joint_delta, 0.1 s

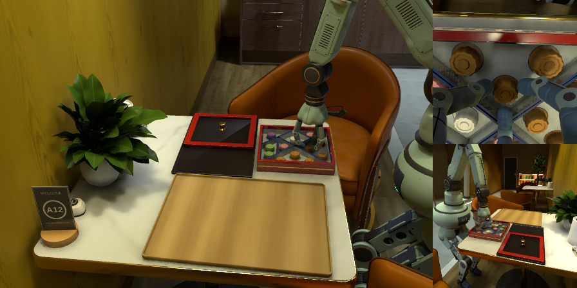R joints 11 23 133 8 14 -90, 313 -71 789, 0 0 -100, 32 95 0, 33, tips 0 -24 147, 21 12 147, -21 12 147. Torso joints 230. Base. Camera 216 1231 1538, 26 -82 -50, -96 -29 -2

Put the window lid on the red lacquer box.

R500495501498504502501t500501500i499500500m500500500
